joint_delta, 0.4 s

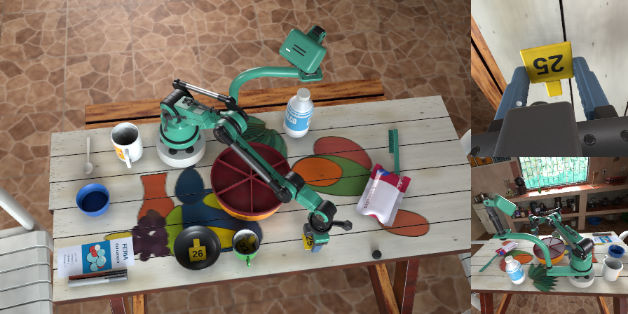R joints -42 66 109 0 90 132, 349 317 42, 0 0 -100, -100 0 0, 43. Camera 801 11 1300, -50 10 -86, 14 99 3

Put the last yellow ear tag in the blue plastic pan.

R505433464500500495490
